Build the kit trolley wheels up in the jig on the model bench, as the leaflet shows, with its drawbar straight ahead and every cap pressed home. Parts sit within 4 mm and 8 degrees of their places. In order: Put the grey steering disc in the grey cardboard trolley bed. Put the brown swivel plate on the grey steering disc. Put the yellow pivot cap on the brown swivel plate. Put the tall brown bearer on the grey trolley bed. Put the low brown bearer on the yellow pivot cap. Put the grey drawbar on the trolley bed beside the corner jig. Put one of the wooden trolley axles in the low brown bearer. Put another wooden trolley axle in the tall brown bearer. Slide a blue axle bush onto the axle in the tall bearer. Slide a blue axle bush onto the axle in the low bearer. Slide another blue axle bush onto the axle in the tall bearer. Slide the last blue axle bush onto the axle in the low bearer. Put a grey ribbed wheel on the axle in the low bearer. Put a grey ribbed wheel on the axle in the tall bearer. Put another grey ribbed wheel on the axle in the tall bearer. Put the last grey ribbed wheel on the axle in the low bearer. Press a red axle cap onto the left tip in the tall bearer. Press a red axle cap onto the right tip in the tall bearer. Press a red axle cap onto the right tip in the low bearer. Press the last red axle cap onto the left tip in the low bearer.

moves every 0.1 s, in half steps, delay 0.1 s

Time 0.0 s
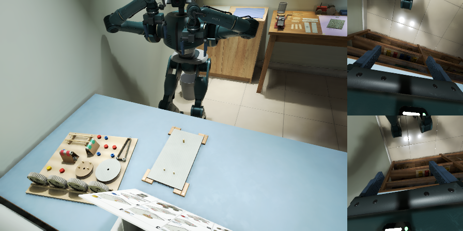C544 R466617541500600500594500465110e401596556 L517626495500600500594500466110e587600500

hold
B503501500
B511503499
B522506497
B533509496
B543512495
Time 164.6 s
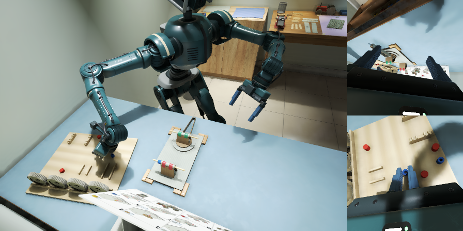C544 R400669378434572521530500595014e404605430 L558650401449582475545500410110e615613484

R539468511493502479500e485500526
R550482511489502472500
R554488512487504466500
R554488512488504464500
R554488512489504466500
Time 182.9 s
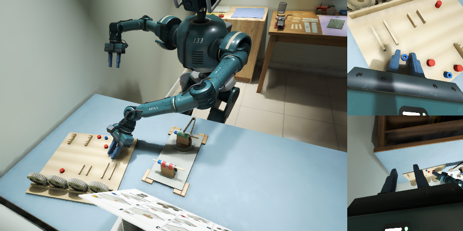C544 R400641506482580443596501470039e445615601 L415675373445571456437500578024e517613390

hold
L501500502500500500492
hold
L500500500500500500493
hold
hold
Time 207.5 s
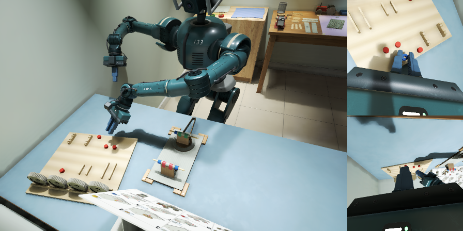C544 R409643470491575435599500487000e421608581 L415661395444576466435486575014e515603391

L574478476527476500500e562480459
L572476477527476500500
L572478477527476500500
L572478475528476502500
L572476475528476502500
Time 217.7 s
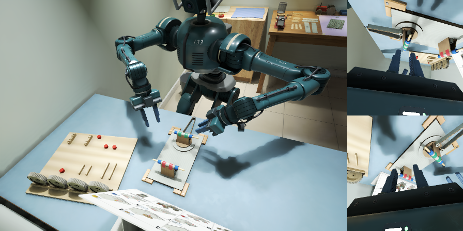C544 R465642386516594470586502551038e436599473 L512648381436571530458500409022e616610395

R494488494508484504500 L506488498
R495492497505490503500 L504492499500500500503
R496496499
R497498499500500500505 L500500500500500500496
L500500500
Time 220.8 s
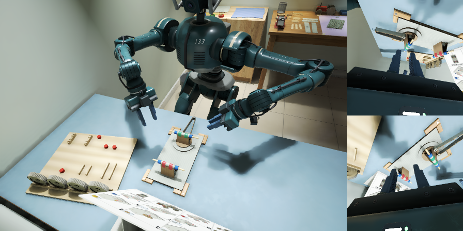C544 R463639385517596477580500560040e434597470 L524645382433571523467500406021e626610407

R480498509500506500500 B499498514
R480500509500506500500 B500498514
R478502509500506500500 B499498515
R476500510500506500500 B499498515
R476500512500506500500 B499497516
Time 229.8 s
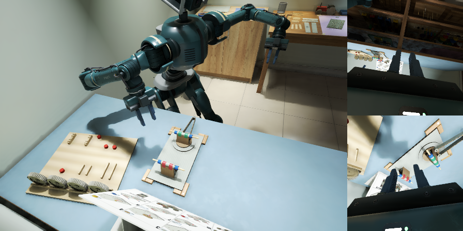C544 R462639385517596476581500559040e396617437 L621645490467571437588500453021e612610595

R485500507500504500500 B499498510
R485500507500504500500 B500498509
R487502506500504500500 B500499509
R489500506500504500500 B500499509
R489500506 B499499508
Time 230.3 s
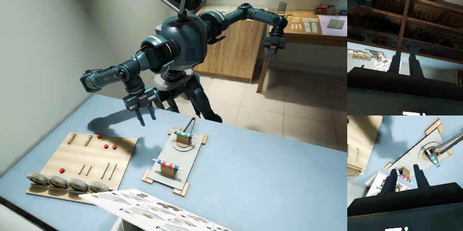C544 R463639385517596476581500559040e397619436 L622645494469571436590500457021e608610598

R489500504500502500500 B499499507
R489500504500502500500 B499499506
R493500504 B500499505
R495500504501502502500 B500499505
R494500502 B500499504
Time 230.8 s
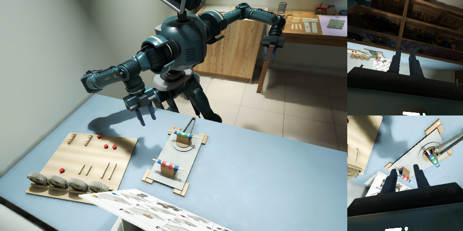C544 R462639385517596476580500560040e398620436 L621645497471571436591500459021e606610600

R492500502500502500500 B500500504
B500500503
R498500501500502500500 B500500503
R498500501
hold
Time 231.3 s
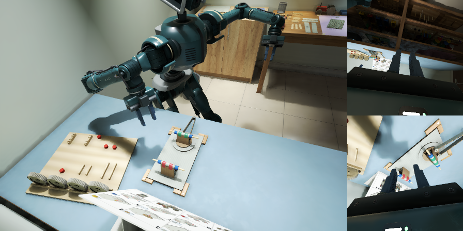C544 R463639385517596476581501559040e398620436 L622645498471571435592500460021e605610601

R499500503
hold
hold
hold
R491502490501496502500
R479504480503490503503
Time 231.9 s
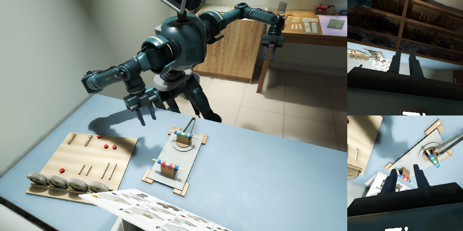C544 R462639385517596476580501559040e398620436 L622645498471571435592500460021e605610601

R464506467504482507500
R453508458505476509495
R446510450505472509500
R440512446507470510494
R438512444507470510500
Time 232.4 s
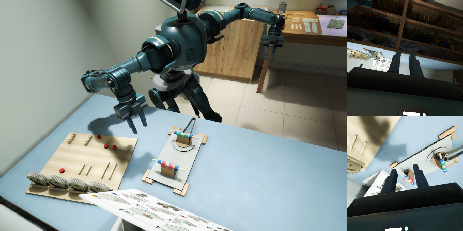C544 R451641375514598484567502574037e398618435 L622645498471571435592500460021e605610601

R438510444506470511500
R439510446506470511500
R439510446506470511500
R438510444506470511500
R437508442506470513497
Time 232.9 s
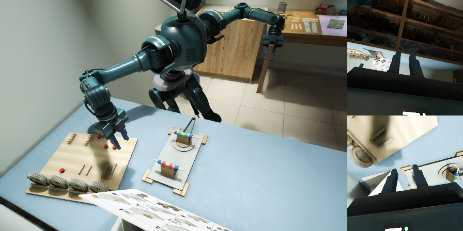C544 R435644360509599494544502590037e401614427 L622645498471571435592500460021e605610601

R439508442506470513507
R441512439506472511500
R446522437502478508500
R455532432500486506500
R467536435499494504500
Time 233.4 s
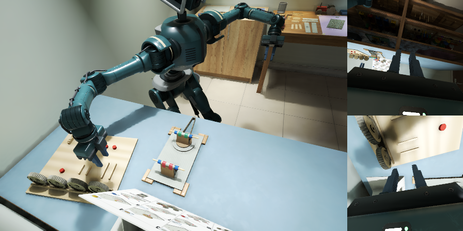C544 R420649344501600500521499598034e410610415 L622645498471571435592500460021e605610601

R477532442
R484524457
R490518470
hold
R498502494
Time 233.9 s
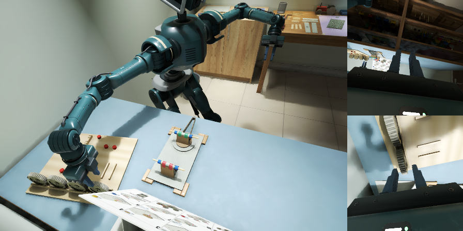C544 R415655333500600501520499598034e418609407 L622645498471571435592500460021e605610601

hold
hold
R502500499
hold
R500502500500500500503
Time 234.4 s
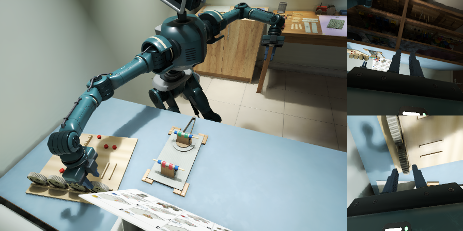C544 R415655332500600500520500598034e418609407 L622645498471571435592500460021e605610601

R500508500
R502512499500500500495
R500512500
R500512500
R500512500
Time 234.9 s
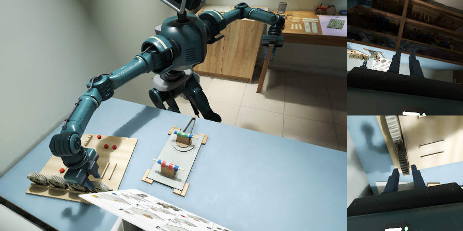C544 R415658332500600500520500598030e417609407 L622645498471571435592500460021e605610601

R499512498
R500512500
R502512499
R500512500500500500503
R500512500
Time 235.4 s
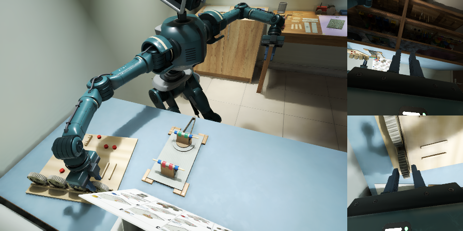C544 R415661332500600500520500598033e417610407 L622645498471571435592500460021e605610601

R500512500500500500495
R502510499
R502508499
hold
hold
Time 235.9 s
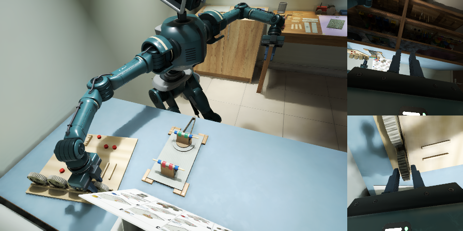C544 R415664332500600500520500598028e417610408 L622645498471571435592500460021e605610601

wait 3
R498500501500500500491
hold
hold
R500500500500500500492
hold
hold
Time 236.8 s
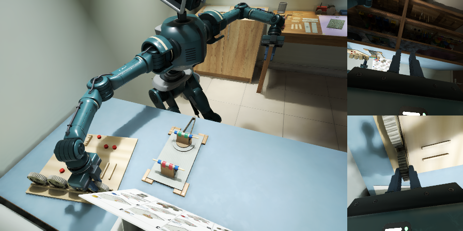C544 R415664332500600500520500598018e417610408 L622645498471571435592500460021e605610601

hold
R500500500500500500492
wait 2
R500484500 L491500486498500501503
R503466501 L481500468498502501496
R507456508500506500500 L468500447496502501500
R511456520500514500500 L458500429495502504500
R517468534500522500500 L451498419495502504500
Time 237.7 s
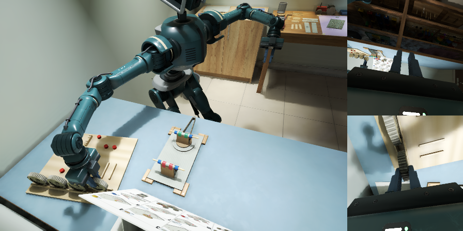C544 R416655334500600500525500597018e416609409 L616645488470568434591500459017e610610596

R525480545502530499500 L447498414494504502495
R529488550502534499500e467512536 L445498413492504502500
R529490550502536499500 L444500411493502504500e540498428
R530490549502536499500e475512533 L446498410493502504500
R532490548501536497500 L445496408492502502497e536492415
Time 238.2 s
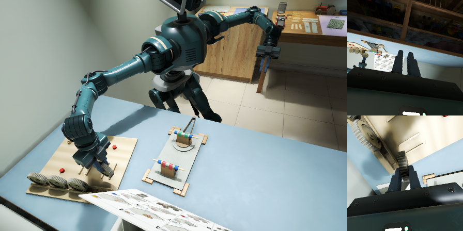C544 R423651347499600500552500585018e407610419 L601645464466564431590501456012e621611577

R531496545501534497500e481516527 L447500412492502502500
R534496541501534497500 L445494413492504502500e524488410
R534502541502536499500 L444500411493504504500
R534502540500536500500e489506518 L445496408492502502500
R534506540500536500500 L446502410493502504500
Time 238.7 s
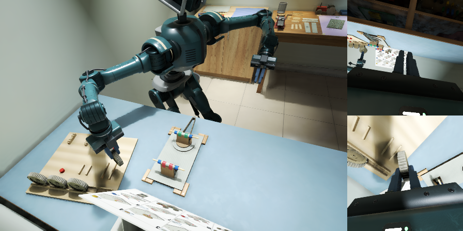C544 R432651358500600500577500564018e403612425 L587645441462558428588501453008e627610552

R533504538500536500500 L446500410493502504497e500496401
R533502538502534499500e492504515 L447500412492502502500
R532504540502534499500 L444504417492502502497e486498406
R532504540502536499500e494518513 L436514424495502504500
R534500540499536498500 L429514430494502502500e476498411
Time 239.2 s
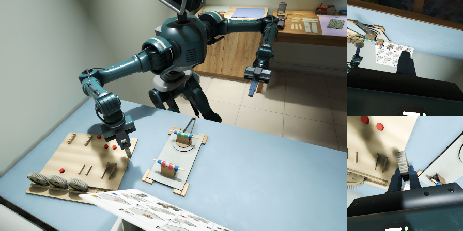C544 R441652368500600500593500536018e400613429 L571645418458553426587501451000e625610527

R534504540500536500500e495514510 L424524434496502501500
R535500537500534500500 L424518432494502502500
R533504538502534499500 L424526434497502503500e459520417
R534500540502536499500 L424520434497502503500
R532502540500536500500 L422522435496504501500
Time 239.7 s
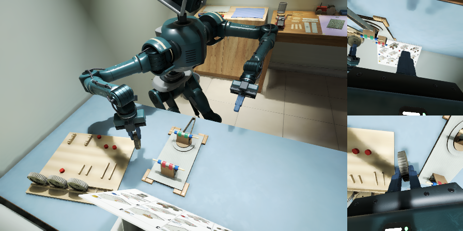C544 R449652379500600500600500505018e399615431 L551651400455549426586501448000e615613504

R534502540500536500500 L422522435494504502500
R536504539501536497500 L424522434494502502500
R540504540501534497500 L426522433496502501500e429522437
R555510541500532500500e510498484 L425526438497502503500
R570518542500528500500 L425530444
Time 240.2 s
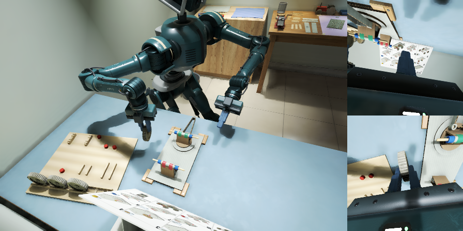C544 R460654390500600500596500473018e400613431 L530656383451545426584500445000e597620486

R574522535500524500500 L431536455
R565518527502520499500 L439530467
R547512514 L458524480
R533508504499506498500 L472516486
R516506499 L487508492
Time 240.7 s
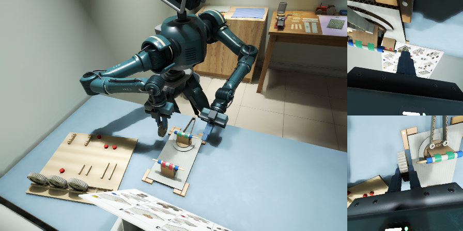C544 R475658396500600500592500460018e405612421 L515663375451545425584501445000e583625478

R506502500
hold
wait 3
R499500498
R499498498
hold
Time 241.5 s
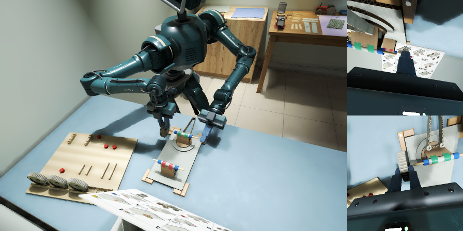C544 R476658395500600500591500459018e406612421 L515663375451545425584501446000e582626478

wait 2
R501502497 L498500501
R505502496 L495500504
R509504495 L491500505499500498500
R511504494501500502500 L491500505
R507502496 L491500505
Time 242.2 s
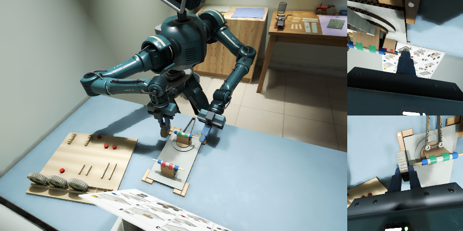C544 R477658395500600500591500459018e407611419 L514663376452545425584500446000e582626478

R503500497
hold
hold
hold
R500500500499500498500
R502500499
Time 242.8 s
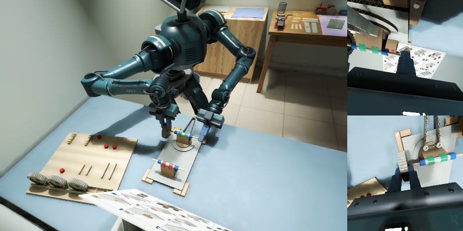C544 R478659394500600500591500459018e407611418 L513663376452545425584500446000e582627478

R504500499
R506500498
R506500498
R506500498
R507500496
